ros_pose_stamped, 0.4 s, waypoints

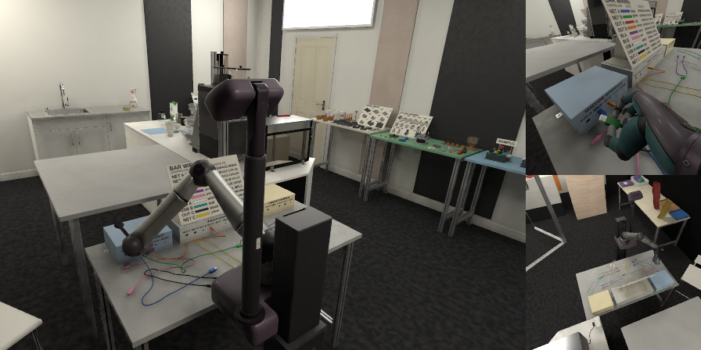R 579 281 112, 63 23 -74, 39 -92 5, 4, tips 18 33 107, 20 60 108, 7 45 63, -10 43 56, -22 42 51. Base. Camera -661 619 901, 73 -59 -34, -62 -79 4
pose: {position: {x: 0.5787, y: 0.2809, z: 0.1122}, orientation: {x: -0.912, y: -0.197, z: -0.356, w: 0.048}}
gripper: {position: 0.0039}
thumb: {thumb_x: 0.0183, thumb_y: 0.0334, thumb_z: 0.1065}
index: {index_x: 0.0199, index_y: 0.0596, index_z: 0.1079}
middle: {middle_x: 0.0066, middle_y: 0.0448, middle_z: 0.0627}
ring: {ring_x: -0.0099, ring_y: 0.0433, ring_z: 0.0557}
little: {little_x: -0.0219, little_y: 0.0419, little_z: 0.0506}
base: {forward: 0.0000, left: 0.0000, turn_left: 0.000}

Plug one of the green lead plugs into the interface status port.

pose: {position: {x: 0.6082, y: 0.2896, z: 0.0577}, orientation: {x: -0.958, y: -0.024, z: -0.286, w: -0.023}}
gripper: {position: 0.0000}
thumb: {thumb_x: 0.0200, thumb_y: 0.0411, thumb_z: 0.1027}
index: {index_x: 0.0199, index_y: 0.0526, index_z: 0.1039}
ring: {ring_x: -0.0101, ring_y: 0.0435, ring_z: 0.0556}
little: {little_x: -0.0214, little_y: 0.0420, little_z: 0.0505}
base: {forward: 0.0000, left: -0.0002, turn_left: 0.000}
